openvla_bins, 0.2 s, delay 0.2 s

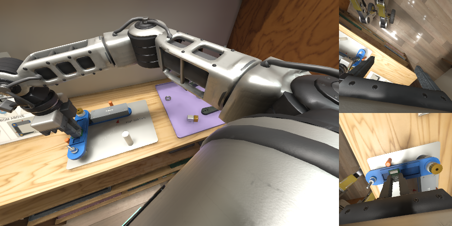R -318 61 400, 0 64 77, -33 -73 60, 17. L -404 121 1, 0 64 77, -74 51 -43, 110. Base. Head -42 50. Camera 431, 0 -64 -77

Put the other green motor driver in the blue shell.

128 129 129 128 127 127 74 128 128 128 128 128 128 255 128 128 128 128 128
